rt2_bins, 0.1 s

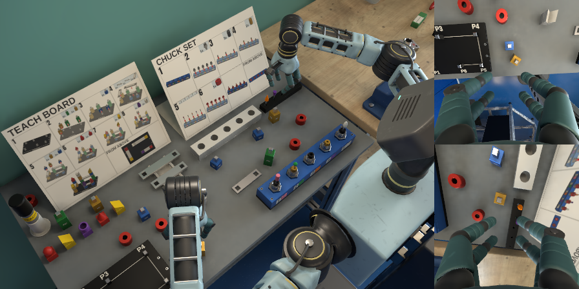R 556 -211 140, -1 1 -100, 99 15 -1, 32, tips 18 -24 131, 19 24 131, -19 24 131, -19 -24 131. L 308 361 190, 0 0 -100, -6 -100 0, 44, tips 19 30 131, 19 -30 131, -19 -29 131, -19 30 131. Base. Camera -25 554 1119, 44 -37 -82, -64 -77 0

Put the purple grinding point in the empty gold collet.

0 134 122 118 129 128 127 182 128 128 128 128 128 128 128 128 128 128 128 128 128 128 128 128 128 128 154 128 128 128 128 128 128 128 128 128 128 128 128 128 128 128
